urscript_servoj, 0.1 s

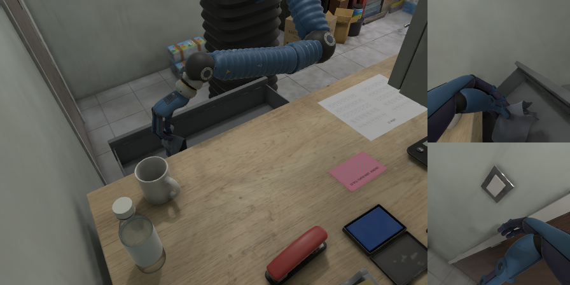R joints 101 16 -87 81 -115 82 -114, 844 87 517, 0 0 -100, 100 0 0, 116, tips 15 -27 139, 23 111 142, 6 111 142, -11 112 137. L joints 6 49 7 97 48 -58 1, 692 656 143, 18 0 -98, -98 -1 -18, 0, tips 14 -31 144, 23 -45 143, 6 -46 142, -10 -42 138. Torso joints 457. Camera 849 1355 777, -29 -65 -71, -87 48 -9
servoj([1.7563, 0.2717, -1.5146, 1.4072, -2.0020, 1.4297, -1.9878]) # right
rq_move(0) # right
set_thumb([0.015, -0.027, 0.139]) # right
set_index([0.023, 0.111, 0.142]) # right
set_middle([0.006, 0.111, 0.142]) # right
set_ring([-0.011, 0.112, 0.137]) # right
servoj([0.1090, 0.8495, 0.1172, 1.6856, 0.8337, -1.0143, 0.0248]) # left
rq_move(255) # left
set_thumb([0.014, -0.031, 0.144]) # left
set_index([0.023, -0.045, 0.143]) # left
set_middle([0.006, -0.046, 0.142]) # left
set_ring([-0.010, -0.042, 0.138]) # left
set_torso([0.457])

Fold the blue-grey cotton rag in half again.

servoj([0.1052, 0.8416, 0.1084, 1.6707, 0.8375, -0.9948, 0.0075]) # left
set_thumb([0.015, -0.045, 0.143]) # left
set_index([0.021, -0.037, 0.139]) # left
set_middle([0.006, -0.042, 0.140]) # left
